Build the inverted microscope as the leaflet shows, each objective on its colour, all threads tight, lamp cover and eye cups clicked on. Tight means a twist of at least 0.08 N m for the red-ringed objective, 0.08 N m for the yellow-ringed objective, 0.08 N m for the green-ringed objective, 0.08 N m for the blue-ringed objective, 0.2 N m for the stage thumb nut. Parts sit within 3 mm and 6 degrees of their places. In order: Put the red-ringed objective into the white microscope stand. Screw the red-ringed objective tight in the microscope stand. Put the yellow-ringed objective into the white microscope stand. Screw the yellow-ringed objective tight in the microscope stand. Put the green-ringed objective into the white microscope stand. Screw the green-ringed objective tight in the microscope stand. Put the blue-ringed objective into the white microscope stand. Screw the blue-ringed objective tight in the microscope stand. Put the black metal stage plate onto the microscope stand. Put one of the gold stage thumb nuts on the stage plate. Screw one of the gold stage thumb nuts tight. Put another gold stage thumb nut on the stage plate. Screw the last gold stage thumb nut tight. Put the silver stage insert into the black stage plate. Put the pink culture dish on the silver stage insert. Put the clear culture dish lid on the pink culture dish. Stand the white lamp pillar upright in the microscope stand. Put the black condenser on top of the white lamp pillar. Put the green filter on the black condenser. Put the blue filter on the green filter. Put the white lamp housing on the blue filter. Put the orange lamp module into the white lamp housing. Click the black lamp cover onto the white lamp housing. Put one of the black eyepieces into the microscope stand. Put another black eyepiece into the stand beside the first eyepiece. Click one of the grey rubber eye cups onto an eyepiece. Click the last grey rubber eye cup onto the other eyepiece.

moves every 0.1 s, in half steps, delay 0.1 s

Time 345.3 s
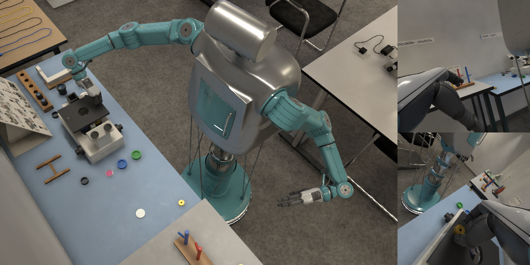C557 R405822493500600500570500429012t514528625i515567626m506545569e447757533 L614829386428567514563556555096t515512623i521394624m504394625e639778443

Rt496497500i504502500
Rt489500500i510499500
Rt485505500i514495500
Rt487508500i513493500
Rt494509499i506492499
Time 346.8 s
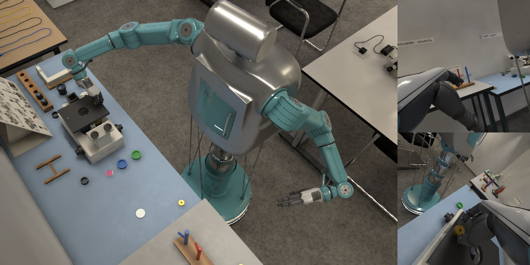C557 R405822493500600500570500429008t509531625i521564626m506545569e447757533 L614829386428567514563556555096t515512623i521394624m504394625e639778443

Ri495493498
Rt504499500i496500500
Rt502497500i498503500
Rt501495500i499504500
Rt498496500i502503500
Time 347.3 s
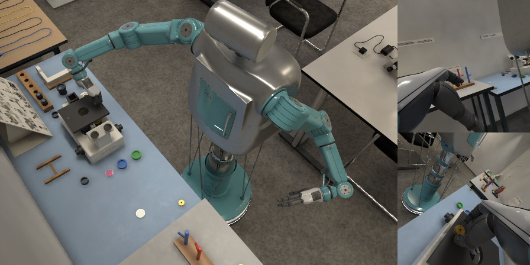C557 R405822493500600500570500429014t514527624i515568626m506545569e447757533 L614829386428567514563556555096t515512623i521394624m504394625e639778443

Rt492499500i508501500
Rt486504500i513497500
Rt485507500i514493500
Rt491508500i509492500
Rt499509499i502492499
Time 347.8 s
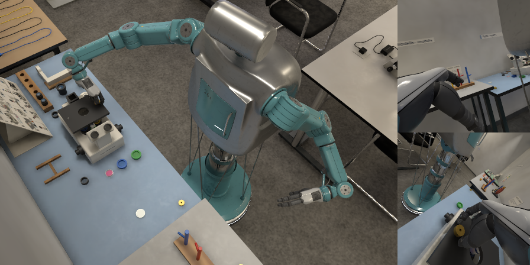C557 R405822493500600500570500429009t498530625i530563626m506545569e447757533 L614829386428567514563556555096t515512623i521394624m504394625e639778443

Rt506510499i496491498
Rt507509499i494491498
Rt507504500i496494499
Rt507503500i496495498
Rt508502500i496495498
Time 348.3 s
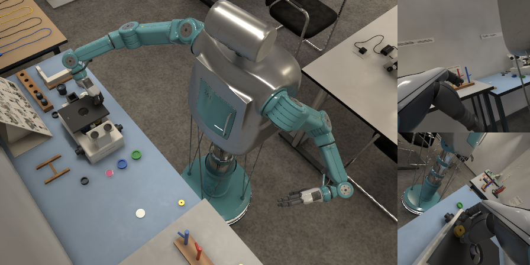C557 R405822493500600500570500429001t502536624i528560626m506545569e447757533 L614829386428567514563556555096t515512623i521394624m504394625e639778443

Rt509502499i494496498
Rt509503499i493496498
Rt510504498i493495497
Rt510505498i493494497
Rt510506498i495493498
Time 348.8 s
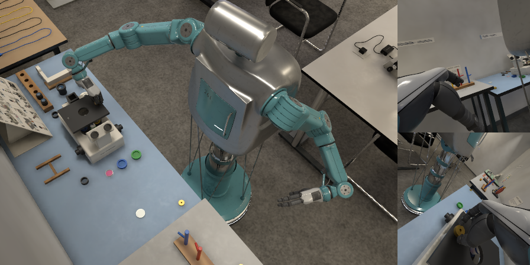C557 R405822493500600500570500429009t509531624i519565626m506545569e447757533 L614829386428567514563556555096t515512623i521394624m504394625e639778443

hold
Rt504498500i498501500
Rt502496500i499504500
Rt500496500i500504500
Rt495498500i505502500
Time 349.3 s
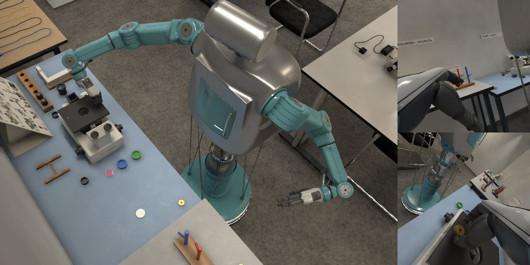C557 R405822493500600500570500429015t514526624i515568626m506545569e447757533 L614829386428567514563556555096t515512623i521394624m504394625e639778443

Rt488502500i511498500
Rt485506500i514494500
Rt488508500i511492500
Rt496508499i505492499
Rt503509499i498492498
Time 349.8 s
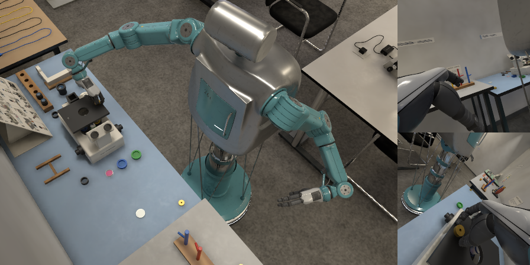C557 R405822493500600500570500429006t498532625i531562626m506545569e447757533 L614829386428567514563556555096t515512623i521394624m504394625e639778443

Rt507509499i495491498
Rt507505500i495493499
Rt507504500i496494499
Rt507503500i495495498
Rt508503499i494495497
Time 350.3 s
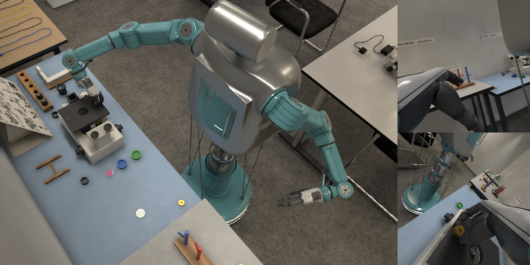C557 R405822493500600500570500429002t502535624i528561626m506545569e447757533 L614829386428567514563556555096t515512623i521394624m504394625e639778443

Rt509503499i493496498
Rt510504499i493495498
Rt511505498i494494498
Rt510506498i494493498
Rt509507498
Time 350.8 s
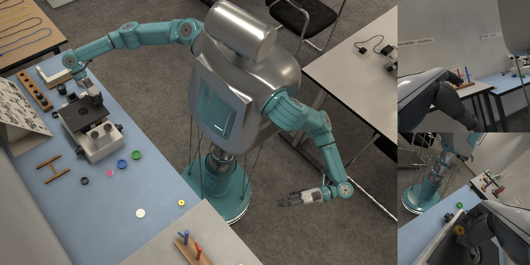C557 R405822493500600500570500429010t510530624i518565626m506545569e447757533 L614829386428567514563556555096t515512623i521394624m504394625e639778443

Rt505499500i497500500
Rt503496500i499503500
Rt502495499i500504499
Rt498497499i503503499
Rt491500500i509500500
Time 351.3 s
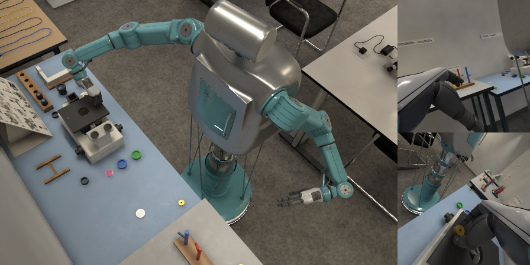C557 R405822493500600500570500429016t514525624i516569625m506545569e447757533 L614829386428567514563556555096t515512623i521394624m504394625e639778443

Rt485505500i513496500
Rt485508500i513493500
Rt492508500i507492500
Rt500509500i500492499
Rt507509499i496491498
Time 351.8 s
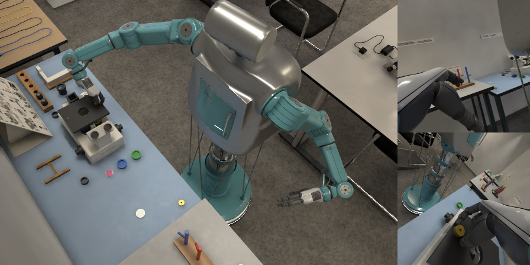C557 R405822493500600500570500429004t498533624i531561626m506545569e447757533 L614829386428567514563556555096t515512623i521394624m504394625e639778443

Rt508509499i495491498
Rt507504500i495493499
Rt507503500i495494498
Rt508503500i494495498
Rt509503499i494495497
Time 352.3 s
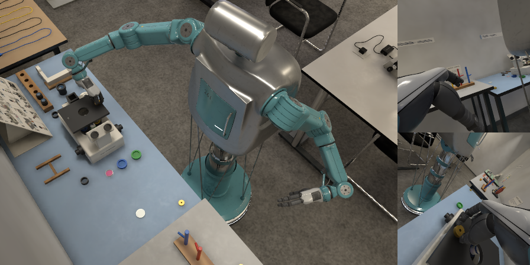C557 R405822493500600500570500429003t502535624i527562626m506545569e447757533 L614829386428567514563556555096t515512623i521394624m504394625e639778443

Rt511503499i494495498
Rt511504498i494494497
Rt511505498i494493497
Rt510506498i495493498
Ri497492498
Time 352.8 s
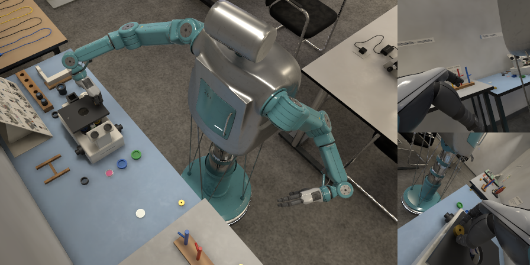C557 R404822493500600500570500429009t511530624i517565625m506545569e447757533 L614829386428567514563556555096t515512623i521394624m504394625e639778443

Rt504497500i498502500
R501500503t502494500i499504500
Rt500495500i501504500
Rt494498500i507501500
Rt488503500i512497500
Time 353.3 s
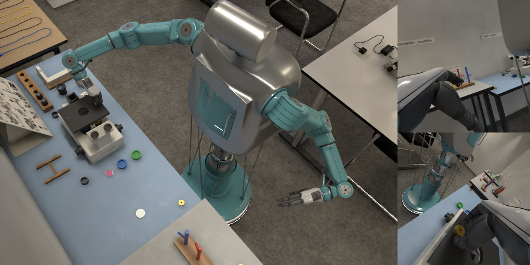C557 R405822493500600500570500429017t513525624i517570626m506545569e447757533 L614829386428567514563556555096t515512623i521394624m504394625e639778443

Rt485507500i514493500
Rt489508500i510492500
Rt497508500i503492499
Rt504509499i497491498
Rt507509499i494491498
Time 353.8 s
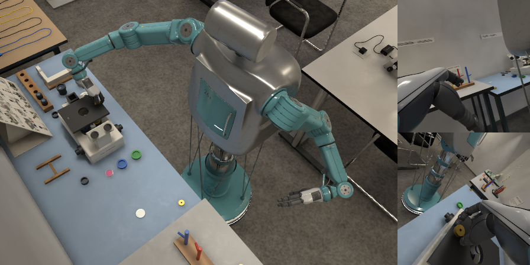C557 R405822493500600500570500429002t500535624i530560625m506545569e447757533 L614829386428567514563556555096t515512623i521394624m504394625e639778443

Rt507505500i495494499
Rt507504500
Rt507503500i495495498
Rt508503499i494495498
Rt509503498i493495497
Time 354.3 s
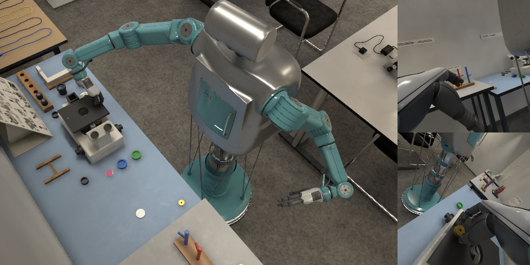C557 R405822493500600500570500429005t504534625i526562626m506545569e447757533 L614829386428567514563556555096t515512623i521394624m504394625e639778443

Rt510504498i494494497
Rt510505498i494494497
Rt509506498i495493498
Ri496493498
Rt503498500i497501500
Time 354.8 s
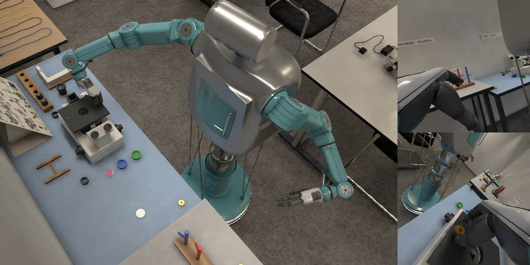C557 R405822493500600500570500429010t514530624i516565626m506545569e447757533 L614829386428567514563556555096t515512623i521394624m504394625e639778443

Rt501495500i499504500
Rt500495500i500504500
R500500500t495497500i504502500
Rt490501500i510499500
Rt485505500i514495500
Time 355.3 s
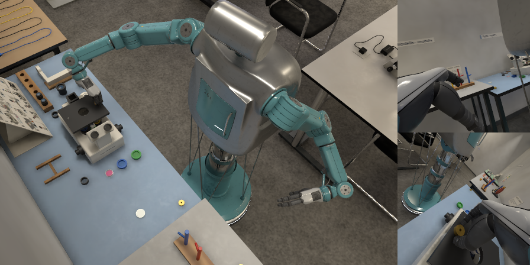C557 R405822493500600500570500429017t512525624i517569626m506545569e447757533 L614829386428567514563556555096t515512623i521394624m504394625e639778443

Rt487508500i513493500
Rt494508500i506492500
Rt502509500i499491499
Rt507510499i495491498
Rt508506500i495493498
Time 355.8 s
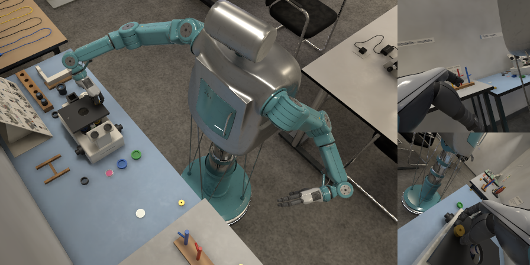C557 R405822493500600500570500429001t501536625i530559626m506545569e447757533 L614829386428567514563556555096t515512623i521394624m504394625e639778443

Ri495495498
Rt506503499
Rt508503499i495496498
Rt509503499i494496498
Rt510503499i493496498
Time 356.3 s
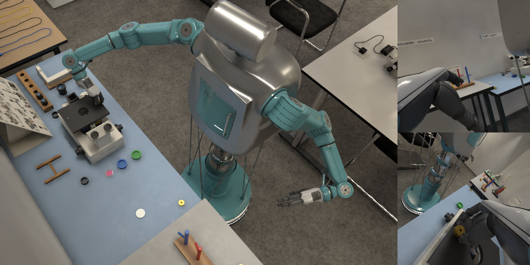C557 R405822493500600500570500429005t505533624i525562626m506545569e447757533 L614829386428567514563556555096t515512623i521394624m504394625e639778443

Rt510504498i493495498
Rt509505498i494494498
Rt508507498i495493498
Rt504499500i496500500
Rt502497500i498503500
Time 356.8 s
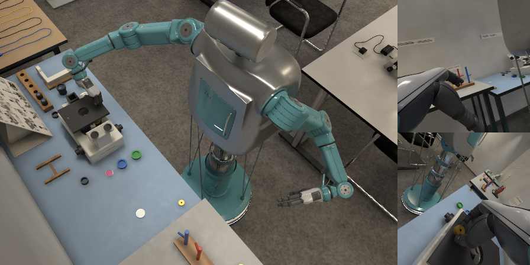C557 R405822493500600500570500429011t514529625i515566626m506545569e447757533 L614829386428567514563556555096t515512623i521394624m504394625e639778443

Rt501495500i500504500
Rt498496499i502503499
Rt492499500i508501500
Rt487504500i513497500
Rt485508500i514493500
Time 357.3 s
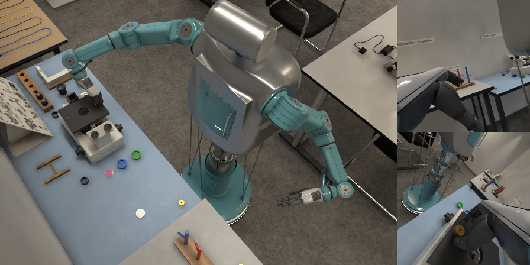C557 R405822493500600500570500429016t507526624i522569626m506545569e447757533 L614829386428567514563556555096t515512623i521394624m504394625e639778443

Rt491508500i509492500
Rt498509499i501492499
Rt505509499i496491498
Rt507509499i494491498
Rt507504500i496494499
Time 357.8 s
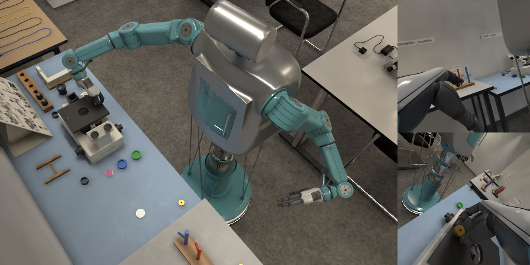C557 R405822493500600500570500429001t501536624i529560625m506545569e447757533 L614829386428567514563556555096t515512623i521394624m504394625e639778443

Rt507503500i496495499
Rt508503500i495495498
Rt509503499i494496498
Rt510503499i494496498
Rt510504498i493495497
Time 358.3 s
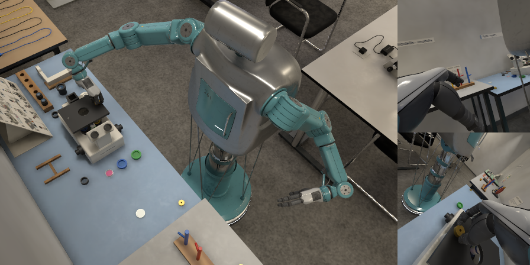C557 R405822493500600500570500429006t505533624i524563626m506545569e447757533 L614829386428567514563556555096t515512623i521394624m504394625e639778443

Rt511505498i494494497
Ri494493498
Rt508507498
Rt504498500i498501500
Rt502496500i499504500
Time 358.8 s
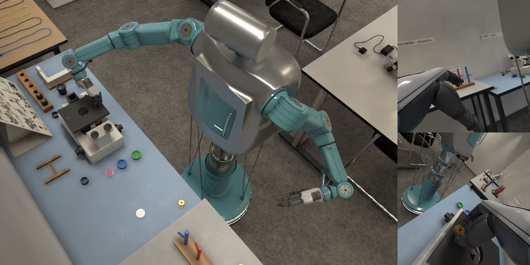C557 R404822493500600500570500429011t513529624i515566626m506545569e447757533 L614829386428567514563556555096t515512623i521394624m504394625e639778443

Ri501504500
Rt495498500i505502500
Rt488502500i511498500
Rt485506500i514494500
Rt488508500i511492500
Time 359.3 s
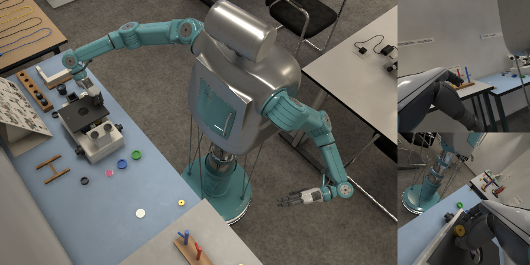C557 R405822493500600500570500429013t504527625i525567626m506545569e447757533 L614829386428567514563556555096t515512623i521394624m504394625e639778443

Rt496508499i505492499
Rt503509499i498492498
Rt507509499i495491498
Rt507505500i495493498
Rt507504500i495494498
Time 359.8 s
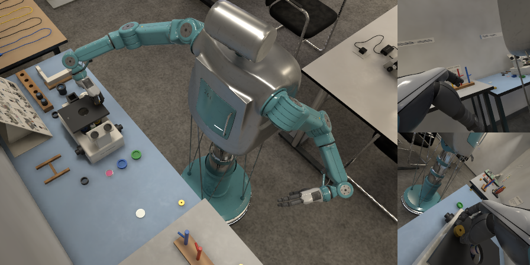C557 R405822493500600500570500429002t501536624i529560626m506545569e447757533 L614829386428567514563556555096t515512623i521394624m504394625e639778443

Rt507503500
Rt508503499i494495498
Rt510503499i494495498
Rt511504499i493495498
Rt511505499i493494498
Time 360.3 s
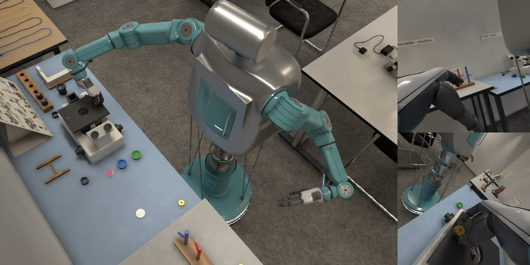C557 R405822493500600500570500429007t506532624i523564626m506545569e447757533 L614829386428567514563556555096t515512623i521394624m504394625e639778443

Rt510506498i494493498
Rt509507498i496492498
Rt505499499i497500499
Rt503496500i499503500
Rt502495500i500504500
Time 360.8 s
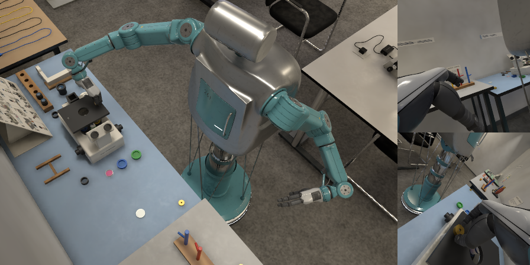C557 R404822493500600500570500429011t513529624i515566626m506545569e447757533 L614829386428567514563556555096t515512623i521394624m504394625e639778443

Rt498497500i503503500
Rt491500500i509500500
Rt485504500i513495500
Rt485507500i513493500
Rt492508499i507492499
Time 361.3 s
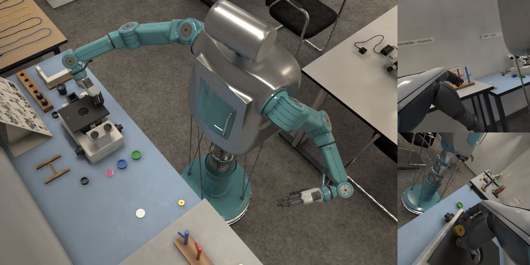C557 R405822493500600500570500429012t501528625i528566626m506545569e447757533 L614829386428567514563556555096t515512623i521394624m504394625e639778443

Rt500509500i500492499
Rt507510499i496491498
Rt508509499i495491498
Rt507504500i495494499
Rt507503500i495494498
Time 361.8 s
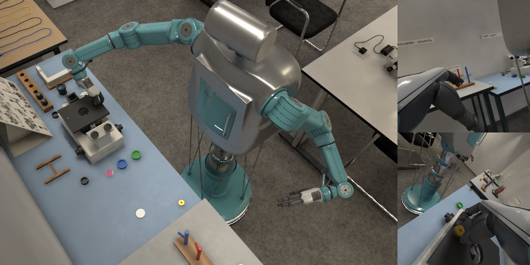C557 R405822493500600500570500429001t501536624i529561626m506545569e447757533 L614829386428567514563556555096t515512623i521394624m504394625e639778443

Rt508502500i494495498
Rt509503499i494495497
Rt510503498i493495497
Rt510504498i493494497
Rt510505498i494493498
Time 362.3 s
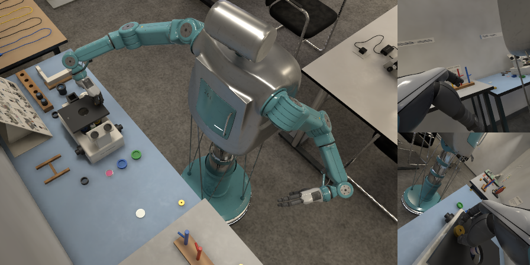C557 R405822493500600500570500429009t508531624i520565626m506545569e447757533 L614829386428567514563556555096t515512623i521394624m504394625e639778443

Ri496492498
Rt507507498
Rt502497500i498501500
Rt501495500i499504500
Rt499495500i501504500
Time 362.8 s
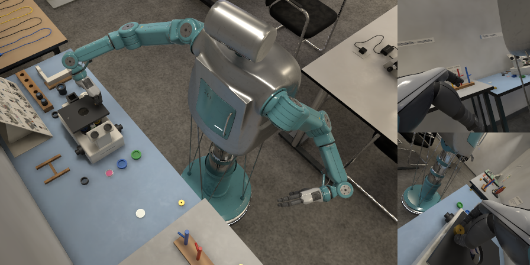C557 R405822493500600500570500429013t514528624i515567626m506545569e447757533 L614829386428567514563556555096t515512623i521394624m504394625e639778443

Rt494498500i507502500
Rt487503500i512497500
Rt485507500i514494500
Rt489508500i510492500
Rt497508499i503492499
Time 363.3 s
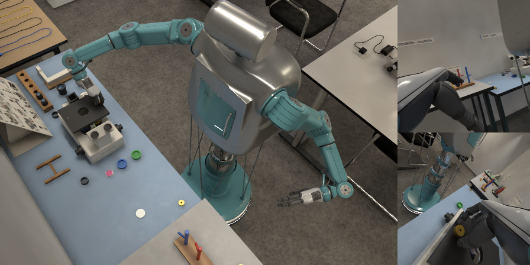C557 R405822493500600500570500429011t501529625i528565626m506545569e447757533 L614829386428567514563556555096t515512623i521394624m504394625e639778443

Rt504509499i497491498
Rt507509499i494491498
Rt507505500i495494499
Rt507503500
Ri496495498
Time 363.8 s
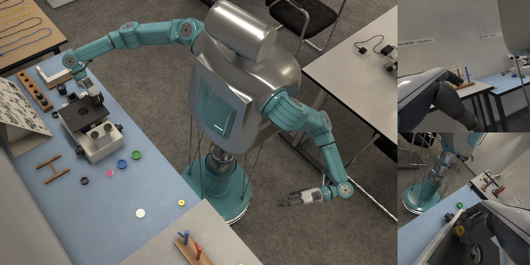C557 R405822493500600500570500429001t502536624i528560626m506545569e447757533 L614829386428567514563556555096t515512623i521394624m504394625e639778443

Rt508503499i495495498
Rt509503499i494496498
Rt510503498i493495497
Rt510504498i493494497
Rt510506498i494494498
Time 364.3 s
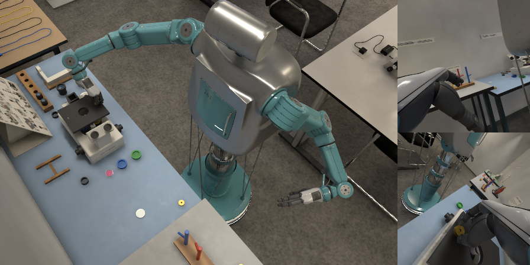C557 R405822493500600500570500429009t509531624i520564626m506545569e447757533 L614829386428567514563556555096t515512623i521394624m504394625e639778443

Ri496493498
Rt503499500i497501500
R500500500t502496500i499504500
Rt500495500i500504500
Rt496497500i504503500
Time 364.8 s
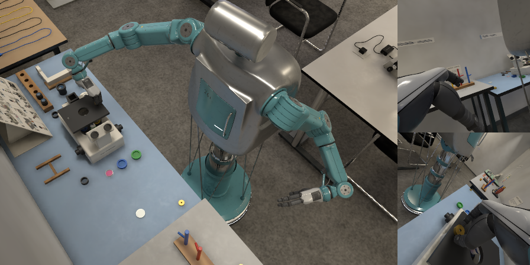C557 R405822493500600500570500429013t514528624i515568626m506545569e447757533 L614829386428567514563556555096t515512623i521394624m504394625e639778443

Rt489500500i510499500
Rt485505500i514495500
Rt487508500i513493500
Rt494509500i506492500
Rt502509500i499491499
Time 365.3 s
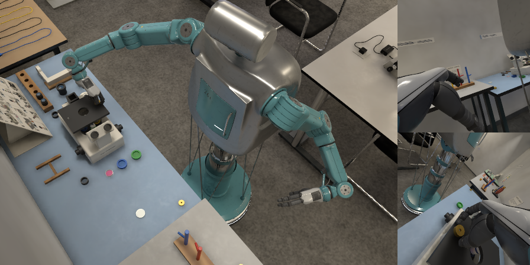C557 R405822493500600500570500429007t498532625i531563626m506545569e447757533 L614829386428567514563556555096t515512623i521394624m504394625e639778443

Rt507510499i495490498
Rt508506499i495493498
hold
Rt507503499i495495498
Rt508503499i495496498
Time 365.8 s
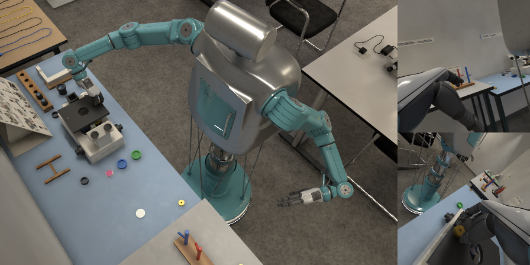C557 R405822493500600500570500429002t502536624i528560626m506545569e447757533 L614829386428567514563556555096t515512623i521394624m504394625e639778443

Rt509503499i494496498
Rt510503499i493495498
Rt510504499i493495498
Rt510505498i494494497
Rt509507498i495493498
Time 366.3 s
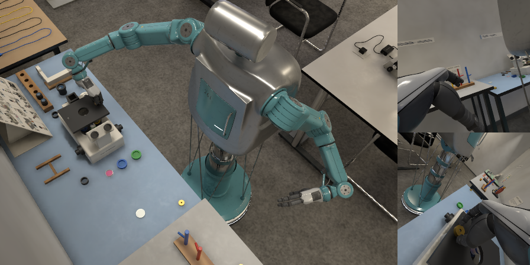C557 R405822493500600500570500429010t510530624i519565626m506545569e447757533 L614829386428567514563556555096t515512623i521394624m504394625e639778443

Rt505500500i496500500
Rt503497500i498503500
Rt502495500i500504500
Rt499497499i503503499
Rt492499500i508501500
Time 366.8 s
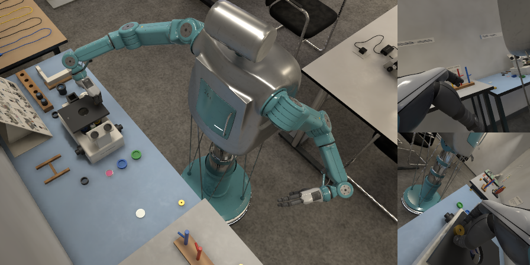C557 R405822493500600500570500429016t515525624i516569626m506545569e447757533 L614829386428567514563556555096t515512623i521394624m504394625e639778443

Rt486504500i513496500
Rt485507500i514493500
Rt491508500i509492500
Rt498509499i501492499
Rt505510499i496491498
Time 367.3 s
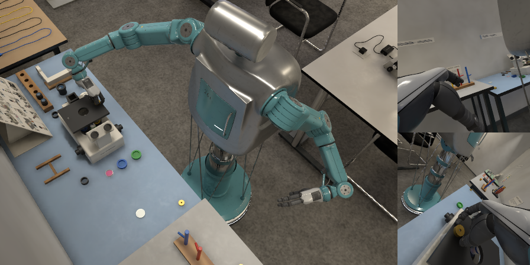C557 R405822493500600500570500429005t499533624i531561626m506545569e447757533 L614829386428567514563556555096t515512623i521394624m504394625e639778443

Rt507509499i494491498
Rt507504500i495494498
Rt507503500
Rt508503500i495495498
Rt509503499i494495498
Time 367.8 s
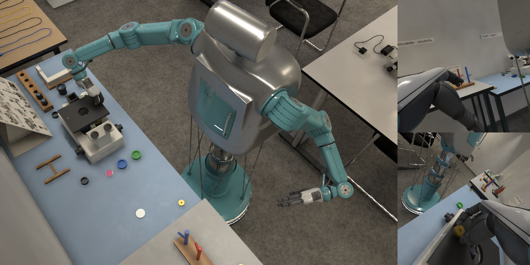C557 R405822493500600500570500429003t502535624i527561626m506545569e447757533 L614829386428567514563556555096t515512623i521394624m504394625e639778443

Rt510503499i493495498
Rt511504499i493495498
Rt511505498i494494497
Rt510506498i495493498
hold
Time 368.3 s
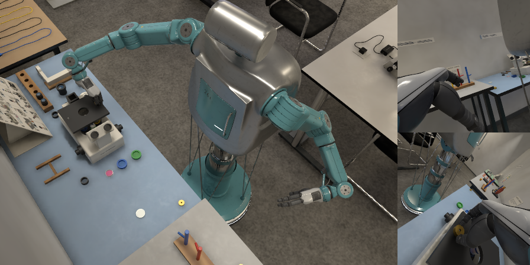C557 R405822493500600500570500429010t511530624i517565626m506545569e447757533 L614829386428567514563556555096t515512623i521394624m504394625e639778443

Rt504498500i498501500
Rt502495500i499504500
Rt501495500i501504500
Rt495498500i505502500
Rt489502500i511498500
